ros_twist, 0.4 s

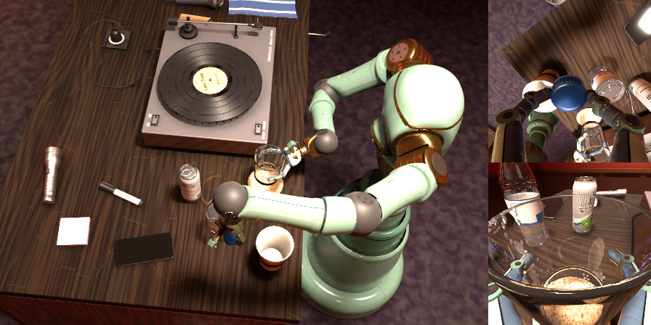R 397 106 98, 88 42 -21, 44 -90 4, 64, tips 0 -37 96, 0 38 97. L 463 368 240, -1 0 -100, 82 -57 -1, 26, tips 0 18 96, 0 -19 96. Camera 430 765 1217, 2 -51 -86, -100 -9 3

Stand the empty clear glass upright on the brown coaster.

right_twist: {linear: {x: -0.001, y: -0.002, z: -0.087}, angular: {x: 0.01, y: 0.00, z: 0.00}}
right_gripper: {position: 0.049}
right_thumb: {thumb_x: 0.000, thumb_y: 0.000, thumb_z: 0.000}
right_index: {index_x: 0.000, index_y: 0.000, index_z: 0.000}
left_twist: {linear: {x: 0.001, y: 0.000, z: 0.000}, angular: {x: 0.00, y: 0.00, z: 0.00}}
left_gripper: {position: 0.011}
left_thumb: {thumb_x: 0.000, thumb_y: 0.000, thumb_z: 0.000}
left_index: {index_x: 0.000, index_y: 0.000, index_z: 0.000}
